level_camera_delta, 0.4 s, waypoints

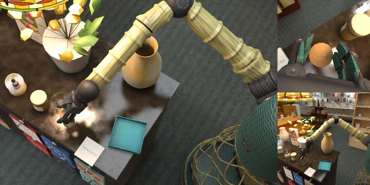R -233 1427 532, -53 84 -11, -13 4 99, 61. Camera 1541, 6 91 41, 100 -7 0

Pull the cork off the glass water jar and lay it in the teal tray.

R501500496509500502489
